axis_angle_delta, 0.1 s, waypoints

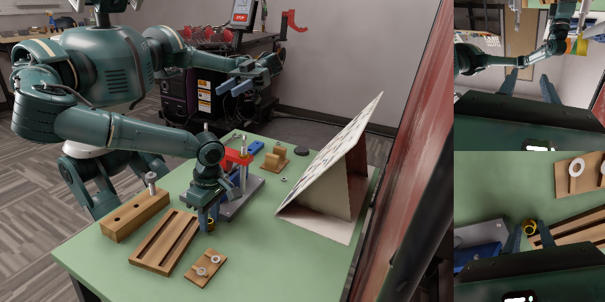R 507 -144 22, 0 0 -100, -1 -100 0, 35. L 433 50 295, -14 -98 -17, 98 -17 14, 46. Base. Camera 827 -572 522, -47 74 -49, 84 54 1

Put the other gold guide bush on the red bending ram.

right position: 0.0 0.0 0.0; rotation: 0.81 0.07 -0.59 0.6
left position: -0.6 -0.1 0.2; rotation: -0.58 0.56 0.59 10.5
base: 0.1 0.0 0.0
